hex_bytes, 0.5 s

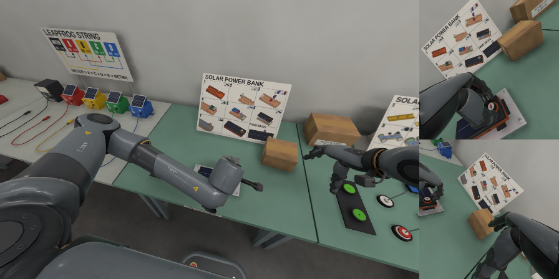R 346 411 241, 0 100 0, -13 0 99, 96, tips 17 -13 122, 29 106 123, 6 107 125, -18 107 121. L 83 533 291, 0 100 0, -22 0 -98, 25, tips 16 -26 123, 25 -67 124, 6 -67 124, -13 -40 66. Base. Camera 594, 0 74 68, 100 0 0

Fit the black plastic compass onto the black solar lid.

8008008008008008000008008008008008008008008008008008008008047FD78B800800800BD7800800800800800800800800800800800800800800800
